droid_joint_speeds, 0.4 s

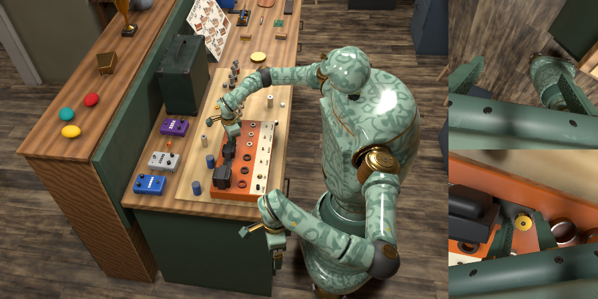R joints 76 40 -64 103 120 -129 -92, 506 -205 886, 0 0 -100, 26 -97 0, 32. L joints 112 74 -81 108 151 -137 87, 440 400 1043, 0 0 -100, 0 -100 0, 110. Torso joints 257. Base. Camera 555 954 2079, -1 -68 -73, -99 10 -8

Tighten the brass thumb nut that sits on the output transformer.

[-0.26, -0.11, 0.36, 0.01, 0.06, -0.39, -1.88, 0.89, 0.00, 0.00, 0.00, 0.00, 0.00, 0.00, 0.00, 0.00, 0.000, 0.000, 0.000, 0.000]
